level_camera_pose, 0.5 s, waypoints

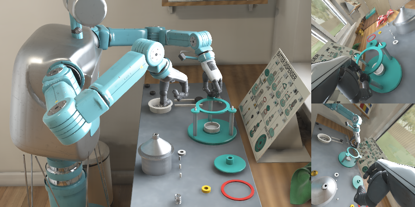R 39 592 1182, 0 100 0, 78 0 62, 13, tips 17 27 106, 17 67 108, 6 43 74. L 196 737 1531, 0 100 0, -50 0 86, 9, tips 19 -29 107, 18 -64 108, 6 -43 73. Base. Camera 865, -1 45 89, 100 3 0
R510648545500600500578500562013t500500500i500500500m500500500 L549684633500600500450500586009t500500500i500500500m500500500 B500500500

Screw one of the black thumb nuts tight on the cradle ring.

L549684632500600500499500600000t500482491i503516491m500500494
